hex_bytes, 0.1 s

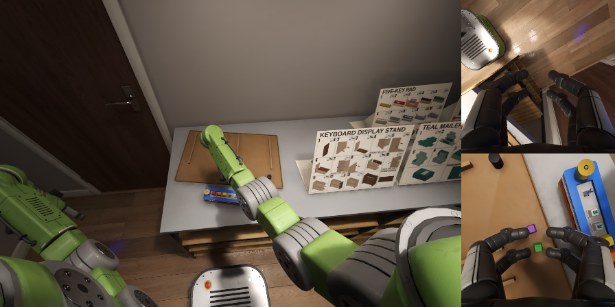R 20 731 429, 37 92 -16, -39 0 -92, 23, tips 18 -19 130, 18 19 131, -18 19 130, -18 -19 131. L -562 632 202, 0 100 0, -89 0 45, 31, tips 18 23 147, 18 -23 147, -18 -24 146, -18 23 146. Base. Head -6 52. Camera 770, 0 79 61, 100 0 0

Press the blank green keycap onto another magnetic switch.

7D97FE8567F080881AD25800800800800800800800800800800800800800800800800800800C13800800800800800800800800800800800800800800800800800
